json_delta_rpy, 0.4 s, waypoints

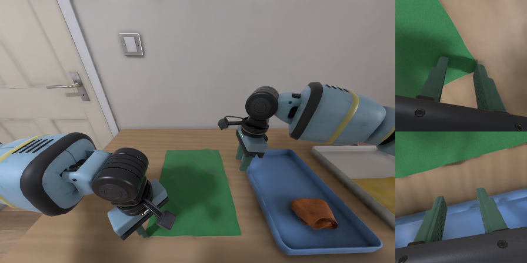R 569 -146 856, 3 7 -100, 100 1 3, 40. L 413 123 782, 4 -4 -100, -72 70 -5, 35. Base. Head 0 32. Camera 249 0 1176, 85 0 -53, 0 -100 0

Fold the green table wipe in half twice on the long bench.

{"right": {"position": {"x": 0.2, "y": 0.6, "z": -0.2}}, "left": {"position": {"x": 30.0, "y": -10.0, "z": 30.0}, "rotation": {"roll": 0.0, "pitch": -0.1, "yaw": 10.2}}, "base": {"forward": 0.0, "left": 0.1, "turn_left": 0.0}}
